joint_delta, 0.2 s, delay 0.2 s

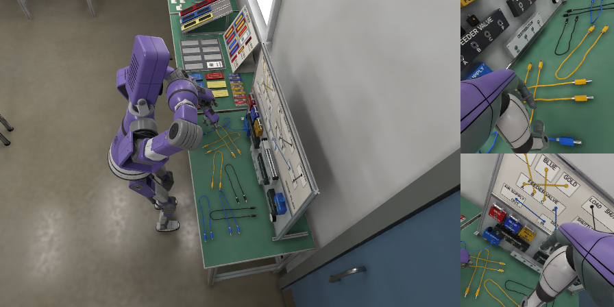R joints 157 25 -94 124 -73 84 -82, 291 6 504, 0 0 -100, 100 0 0, 72, tips 15 -12 123, 15 106 124, 6 44 74, -10 40 66. L joints 31 62 -47 115 63 -46 2, 357 188 76, -13 -8 -99, -75 65 4, 12, tips 17 -28 106, 17 -66 108, 6 -43 74, -10 -40 66. Torso joints 527. Base. Camera 153 -886 1576, 17 50 -85, 98 -19 8

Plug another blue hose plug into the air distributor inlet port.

R500500500500500500500499t500500500i500500500m500500500r500500500 L514509471463640512241501t500500500i500500500m500500500r500499499 B500500500
